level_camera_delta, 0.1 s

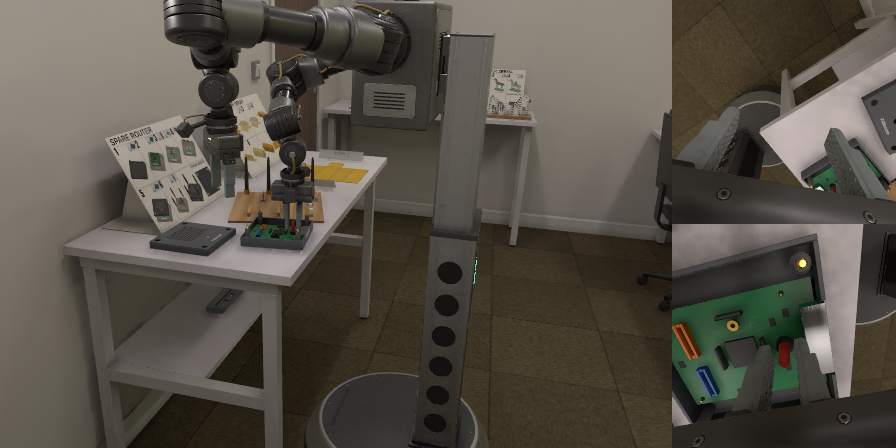R -106 552 1518, 0 100 0, 99 0 -13, 21. L -239 358 1220, -1 100 0, -48 0 88, 80. Base. Camera 596, 1 34 94, 100 -2 0

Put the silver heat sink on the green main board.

R500487500 L500500500 B500500500
